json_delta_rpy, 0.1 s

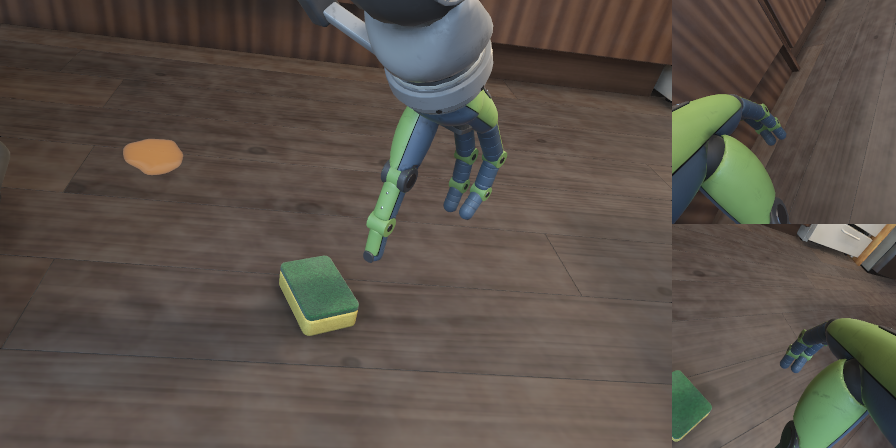R 474 -552 190, 0 1 -100, 100 -8 0, 102, tips 15 -14 145, 23 102 145, 6 105 144. L 713 1 280, 0 0 -100, -100 0 0, 118, tips 15 27 141, 23 -110 144, 6 -110 144. Camera 116 -732 452, 65 49 -58, 67 -73 13

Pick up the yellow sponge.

{"right": {"position": {"x": 2.2, "y": 20.5, "z": -12.6}, "rotation": {"roll": -0.1, "pitch": 0.3, "yaw": -2.6}, "grip": 0.77, "thumb": {"thumb_x": 0.0, "thumb_y": 11.9, "thumb_z": 3.4}, "index": {"index_x": -0.2, "index_y": -10.0, "index_z": 1.6}, "middle": {"middle_x": 0.0, "middle_y": -4.2, "middle_z": 0.0}}}
